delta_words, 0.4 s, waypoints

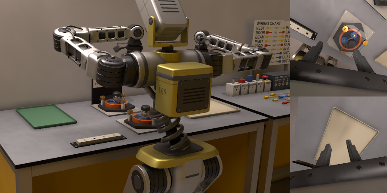R 274 387 1859, 0 100 0, -94 0 34, 40. L -36 356 1631, 0 100 0, 62 0 78, 80. Base. Camera 1409, 1 25 97, 100 -4 0

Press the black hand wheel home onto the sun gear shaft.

done
